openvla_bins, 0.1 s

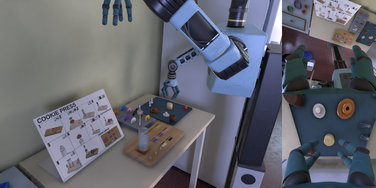R 205 13 1530, -2 91 41, -80 -26 54, 48, tips 19 -32 131, 19 32 131, -19 32 131, -19 -32 131. L -79 -260 755, -2 91 41, 32 -38 87, 112, tips 19 66 131, 19 -66 131, -19 -66 131, -19 66 131. Base. Camera 745, 2 -91 -41

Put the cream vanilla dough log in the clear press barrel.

128 129 129 128 128 128 108 128 128 128 128 128 128 128 128 128 128 128 128 128 128 128 128 128 128 255 128 128 128 128 128 128 128 128 128 128 128 128 128 128 128
